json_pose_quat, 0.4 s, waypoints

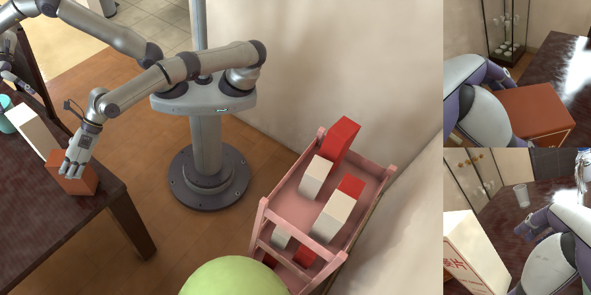R 226 -688 955, 52 59 -62, 75 -66 0, 105, tips 17 -9 136, 28 112 138, 5 112 138, -17 113 134. L 501 -442 926, 0 -59 -81, -100 1 0, 63, tips 16 -5 137, 25 -84 138, 6 -85 138, -15 -86 134. Camera 1072 37 1758, -60 3 -80, 4 100 0
{"right": {"position": [0.226, -0.688, 0.955], "rotation": [0.179, -0.820, -0.372, -0.396], "gripper": 0.105, "thumb": [0.017, -0.009, 0.136], "index": [0.028, 0.112, 0.138], "middle": [0.005, 0.112, 0.138], "ring": [-0.017, 0.113, 0.134]}, "left": {"position": [0.501, -0.442, 0.926], "rotation": [0.219, 0.668, -0.676, 0.220], "gripper": 0.063, "thumb": [0.016, -0.005, 0.137], "index": [0.025, -0.084, 0.138], "middle": [0.006, -0.085, 0.138], "ring": [-0.015, -0.086, 0.134]}}

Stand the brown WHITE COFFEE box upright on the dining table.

{"right": {"rotation": [0.180, -0.820, -0.371, -0.397], "gripper": 0.106, "index": [0.029, 0.112, 0.138], "middle": [0.005, 0.113, 0.138]}, "left": {"rotation": [0.219, 0.668, -0.676, 0.219], "gripper": 0.064, "thumb": [0.016, -0.004, 0.137], "index": [0.025, -0.085, 0.138], "middle": [0.005, -0.086, 0.138], "ring": [-0.015, -0.087, 0.134]}}
